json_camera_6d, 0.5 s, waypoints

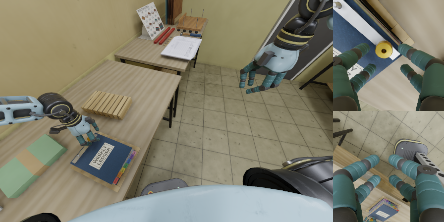R 290 -80 376, 0 60 80, 34 76 -56, 12, tips 18 -21 131, 19 8 131, -19 8 131, -19 -21 131. L -347 115 524, 0 59 80, -41 -73 54, 41, tips 19 21 131, 19 -35 131, -19 -28 131, -19 28 131. Base. Camera 570, 0 -59 -80
{"right": {"position": [0.290, -0.080, 0.376], "rotation": [0.941, -0.269, 0.204, 0.337, 0.756, -0.561], "gripper": 0.012, "thumb": [0.018, -0.021, 0.131], "index": [0.019, 0.008, 0.131], "middle": [-0.019, 0.008, 0.131], "ring": [-0.019, -0.021, 0.131]}, "left": {"position": [-0.347, 0.115, 0.524], "rotation": [-0.912, 0.330, -0.246, -0.411, -0.734, 0.541], "gripper": 0.041, "thumb": [0.019, 0.021, 0.131], "index": [0.019, -0.035, 0.131], "middle": [-0.019, -0.028, 0.131], "ring": [-0.019, 0.028, 0.131]}, "base": [0.000, 0.000, 0.000]}

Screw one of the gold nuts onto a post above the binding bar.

{"right": {"position": [0.290, -0.080, 0.376], "rotation": [0.941, -0.268, 0.205, 0.337, 0.756, -0.561], "gripper": 0.013, "thumb": [0.018, -0.021, 0.131], "index": [0.019, 0.008, 0.131], "middle": [-0.019, 0.008, 0.131], "ring": [-0.019, -0.021, 0.131]}, "left": {"position": [-0.366, 0.112, 0.525], "rotation": [0.019, 0.803, -0.596, -1.000, 0.015, -0.011], "gripper": 0.040, "thumb": [0.019, 0.022, 0.131], "index": [0.019, -0.036, 0.132], "middle": [-0.019, -0.028, 0.131], "ring": [-0.019, 0.028, 0.131]}, "base": [0.000, 0.000, 0.000]}
